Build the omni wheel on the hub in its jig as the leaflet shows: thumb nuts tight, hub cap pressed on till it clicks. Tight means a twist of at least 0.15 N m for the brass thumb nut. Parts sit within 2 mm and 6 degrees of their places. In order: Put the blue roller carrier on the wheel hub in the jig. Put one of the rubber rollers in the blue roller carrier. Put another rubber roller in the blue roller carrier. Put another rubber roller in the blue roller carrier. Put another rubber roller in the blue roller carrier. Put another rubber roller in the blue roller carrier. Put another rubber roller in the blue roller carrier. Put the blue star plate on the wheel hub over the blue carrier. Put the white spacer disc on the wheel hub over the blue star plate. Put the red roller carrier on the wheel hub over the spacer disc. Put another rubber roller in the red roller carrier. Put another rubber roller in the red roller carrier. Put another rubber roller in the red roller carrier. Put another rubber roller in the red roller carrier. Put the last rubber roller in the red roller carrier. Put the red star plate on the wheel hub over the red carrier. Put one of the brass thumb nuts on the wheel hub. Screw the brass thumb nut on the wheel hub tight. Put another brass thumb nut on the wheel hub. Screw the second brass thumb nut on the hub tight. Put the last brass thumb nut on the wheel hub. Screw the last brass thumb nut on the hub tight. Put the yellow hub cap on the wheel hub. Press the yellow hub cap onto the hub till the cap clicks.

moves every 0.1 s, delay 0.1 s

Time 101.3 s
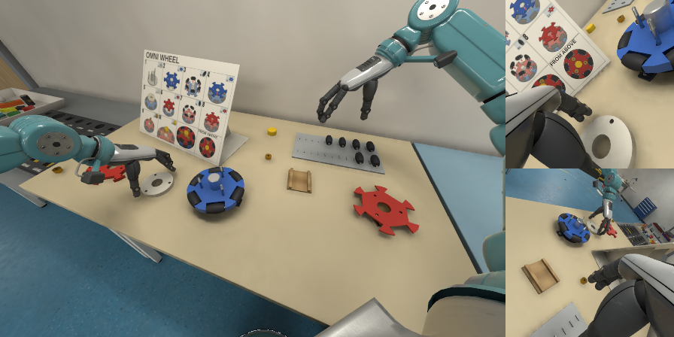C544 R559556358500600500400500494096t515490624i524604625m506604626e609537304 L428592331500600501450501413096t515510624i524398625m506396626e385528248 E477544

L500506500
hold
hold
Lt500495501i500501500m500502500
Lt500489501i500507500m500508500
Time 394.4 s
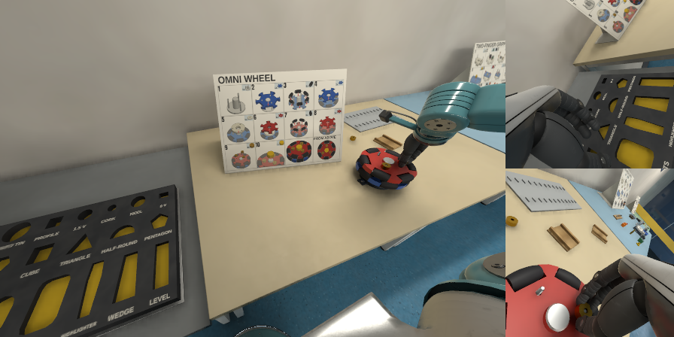C544 R608584345503600502585496553010t510534624i525558625m506560625e623514271 L391562253500600500479500402031t515476625i524430626m506430625e377556174 E477544

hold
Rt510524491i497489496
Rt508517494i497492497m500491496
Rt502505499i499498499m500497499
R502498500t500499500i500501500m500501500
Rt500499500i500501500m500502500
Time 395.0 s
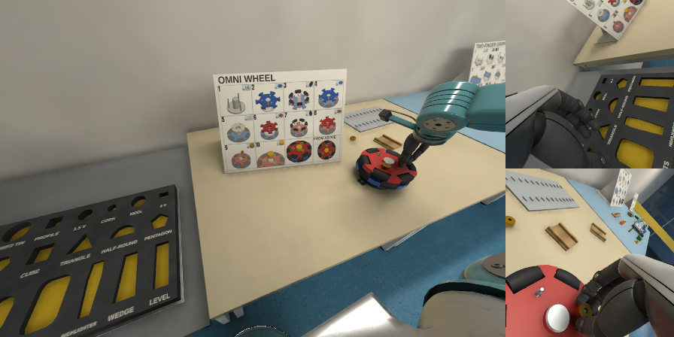C544 R608584345503600502585496552012t510533624i525558625m505560625e623514271 L391562253500600500479500402031t515476625i524430626m506430625e377556174 E477544

R501498499500498500500t500499500i500502500m500502500
R500498499500488500500t500499500i500502500m500503500
R500498499500478500500t501496500i500506500m500505500
R500498499500473500500t503495500i500507500m501504500
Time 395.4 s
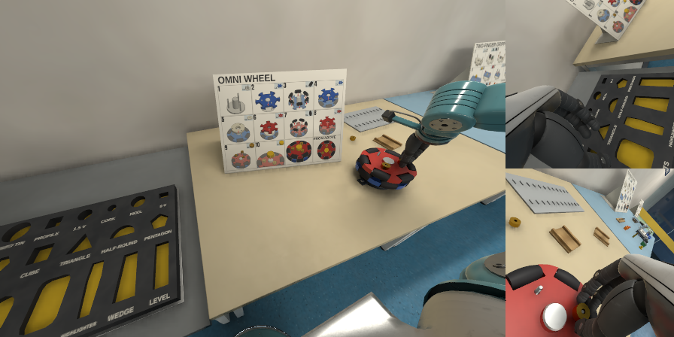C544 R608583344503600503579496561018t510530624i525562625m505563625e623513269 L391562253500600500479500402031t515476625i524430626m506430625e377556174 E477544

R500499500500471500500t504496500i499505500m501503500
R500500500500471500500t503499500
R500500500500472500500t502500500i499500500
R501500500500472500500
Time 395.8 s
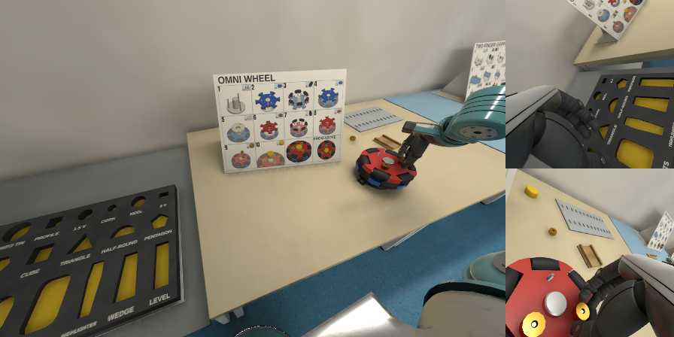C544 R608583344502600503548496587026t514526624i524567625m506567625e622508260 L391562253500600500479500402031t515476625i524430626m506430625e377556174 E477544

R501500500500473500500
R500500500500478500500
R500500500500485500500
R500501500500492500500
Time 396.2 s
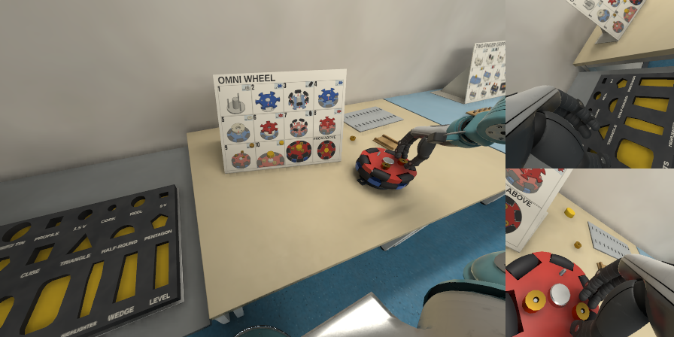C544 R608583344501600504516496599026t515526624i524567625m506567625e621505255 L391562253500600500479500402031t515476625i524430626m506430625e377556174 E477544

R501503500
hold
hold
hold
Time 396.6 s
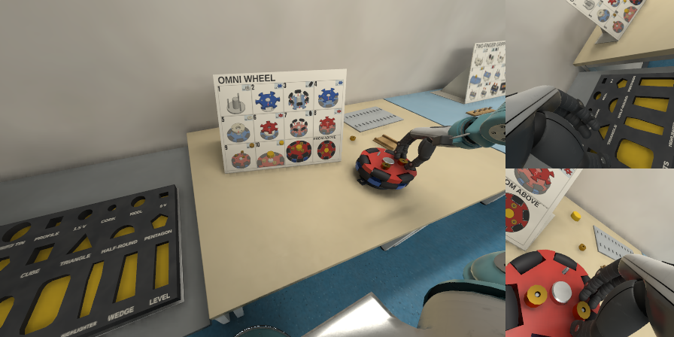C544 R609584344501600504511496599026t515526624i524567625m506567625e621505255 L391562253500600500479500402031t515476625i524430626m506430625e377556174 E477544

Rt501503500i500497500m500498500
Rt501508500i500491500m500492500
Rt500504500i500496500m500497500
Rt501507499i499497499m500497499
Rt501514495i498494497m500496497
Rt502520493i498490497m500492497
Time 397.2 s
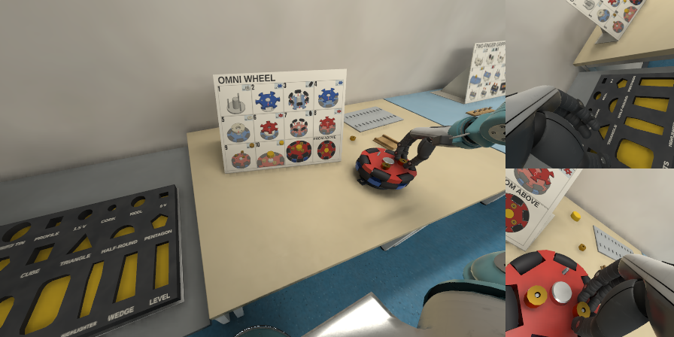C544 R609584344501600504511496599017t515531624i524563625m506562625e621505255 L391562253500600500479500402031t515476625i524430626m506430625e377556174 E477544

R499500500500502500500
R499500500500511501500t502514496m500495499
R498500500499520501500i499491497
R499500501500524501500t503515495m500494498
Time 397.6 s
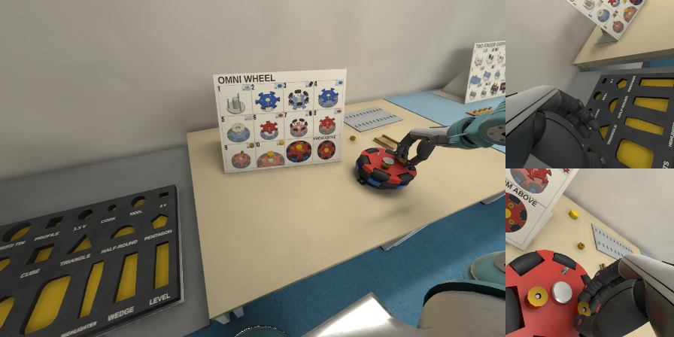C544 R608584344501600504517496598013t514533623i524562625m506560624e621505255 L391562253500600500479500402031t515476625i524430626m506430625e377556174 E477544

R499500501500525500500t504518494i498490497m499493497
R499500500500525500500t506521492i498490496m499491495
R499500500500525500500m499490495
R499500500500525500500t509523491i498489496m500488495
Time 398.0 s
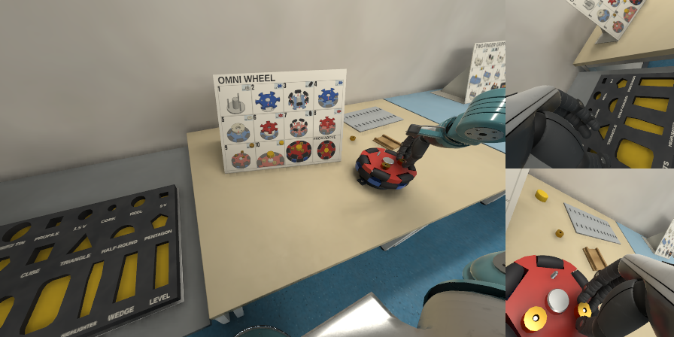C544 R608584344501600503546497589012t511534623i524560625m506561624e622508259 L391562253500600500479500402031t515476625i524430626m506430625e377556174 E477544

R499500501500525500500t511523492
R499500501500525500500
R499500501500524500500
R499500501499520500500t515521492i497488496m499489495
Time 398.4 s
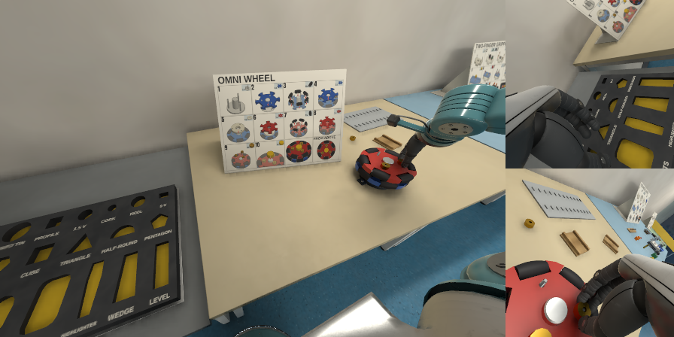C544 R608584344502600503574497567009t508535623i525560624m506560624e623512267 L391562253500600500479500402031t515476625i524430626m506430625e377556174 E477544

R499500501499515500500
Rt518521492i496488496
R499500501500503500500
Rt520522491m499488494
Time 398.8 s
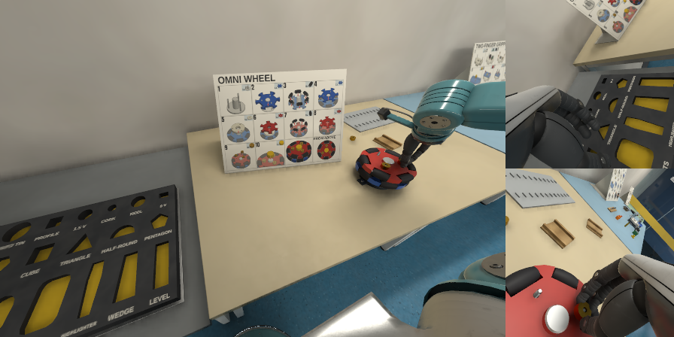C544 R608584344503600502588497547009t506536622i525559625m506560624e623515273 L391562253500600500479500402031t515476625i524430626m506430625e377556174 E477544

hold
Rt512522491i497489496
R501500500t505511496i499495498m500494497
Rt499500500i501500500m501500500
R501499500t499500500i500501500m500501500
R500498500t499499500i499502500m500502500
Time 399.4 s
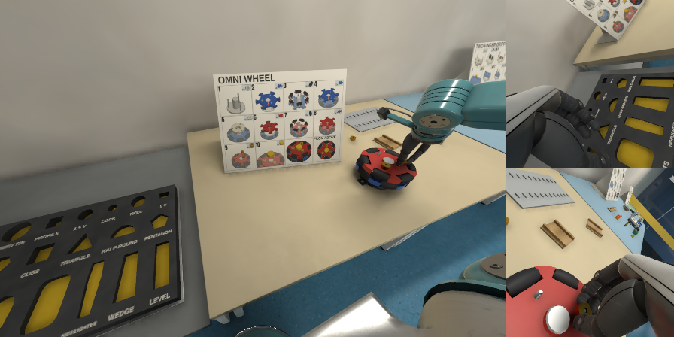C544 R608584345503600502588497547013t514533624i525560625m506561625e623516273 L391562253500600500479500402031t515476625i524430626m506430625e377556174 E477544

R500496500t500499500i499503500m500502500
R500492500t500498500i500503500m500503500
R500487499t501492500i500508500m500507500
R500483499t502492500i500506500
